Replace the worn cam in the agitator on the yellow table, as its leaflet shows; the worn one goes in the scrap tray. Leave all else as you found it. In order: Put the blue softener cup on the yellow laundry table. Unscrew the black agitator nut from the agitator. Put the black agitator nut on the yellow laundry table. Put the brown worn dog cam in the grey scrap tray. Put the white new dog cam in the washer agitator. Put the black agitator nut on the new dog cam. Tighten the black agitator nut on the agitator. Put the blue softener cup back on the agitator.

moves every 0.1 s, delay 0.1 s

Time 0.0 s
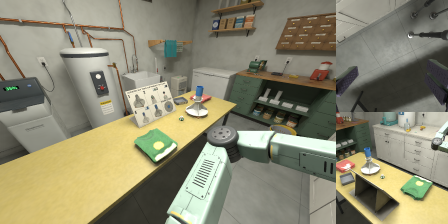C531 R602597256500600500403500475120e547573317

hold
R499498506500498500500e494494504
R497495515500496500500e483485508
R495492524500494500500e472475512
R493491528500493500500e466471513
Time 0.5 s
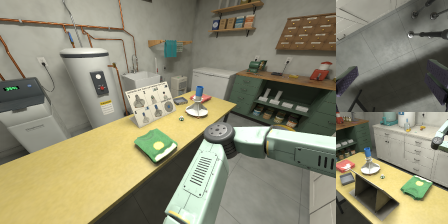C531 R601595259500600500404500472120e544570318

R491489532500492500500e461466512
R489491534500491500500e458467510
R487491537500490500500e459475509
R484490539500490500500
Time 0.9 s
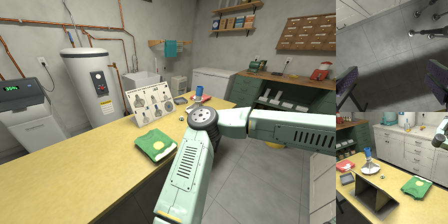C531 R597592273500600500408500460120e530558323

R482489539500489500500
R481488538500489500500
R478487540500488500500
R476486540500488500500
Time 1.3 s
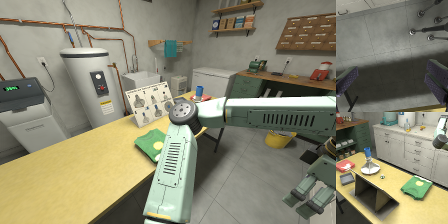C531 R590587288500600499415500447120e515554326

R473487540500487501500e457485499
R470488540500487501500
R467487539501487500500
R465486537501487500500
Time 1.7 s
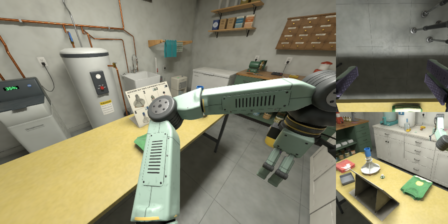C531 R579582305500600499426500432120e498550327

R464486535500487500500
R462485533500486501500
R462486531500486501500
R459486530501486501500e462493489
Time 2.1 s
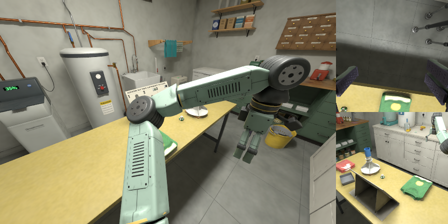C531 R563576319501600499441500419120e482550326

R459487527500487500500e460485482
R458487525500487501500
R457487523500487501500
R458486519500488500500
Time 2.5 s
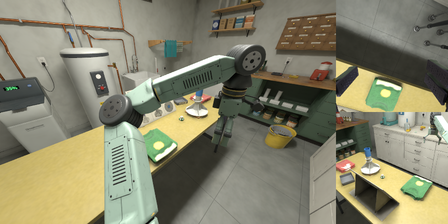C531 R546570330500600499457500410120e466546320

R458486516500488500500
R458486514500488501500
R460488511500489501500e475495482
R462489510501489501500e475492479
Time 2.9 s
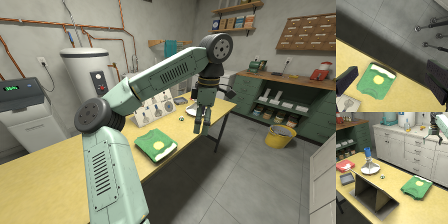C531 R529565336501600499473499404120e454546314

R462489508501489501500e475490476
R463489505500490501500e478490476
R466490503500491500500e480490476
R469491503500492500500e483491477
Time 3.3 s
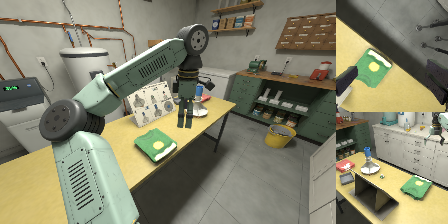C531 R514560339500600500487500401120e444542304

R472492502500492500500
R475493501500493501500e489493481
R483495500500495501500
hold
